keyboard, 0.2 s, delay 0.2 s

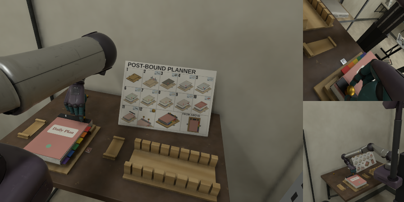R -257 511 649, 1 100 0, 12 0 -99, 11, tips 15 29 124, 16 63 126, 6 45 63, -10 42 56, -22 42 51. Base. Camera 592, 4 53 84, 100 -7 0

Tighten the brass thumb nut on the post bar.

> z8 thumb 1 3 0 index 0 -1 0 middle 0 1 4 ring 0 0 4 little 1 0 3
